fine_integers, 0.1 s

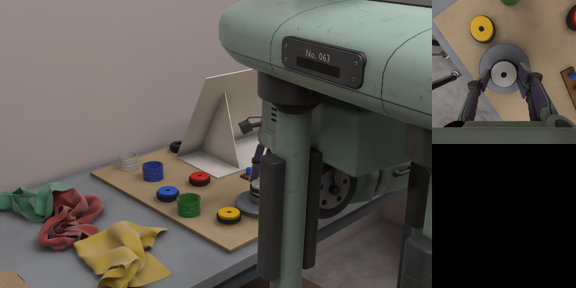R 556 -130 78, 6 20 -98, 95 -30 0, 54. Base. Camera -424 534 613, 82 -45 -35, -49 -87 -2
55642,-13030,7817,-24255,-17774,-2543,5421,0,0,0

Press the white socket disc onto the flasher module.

55629,-13130,7517,-24256,-17776,-2547,4436,7,-22,0
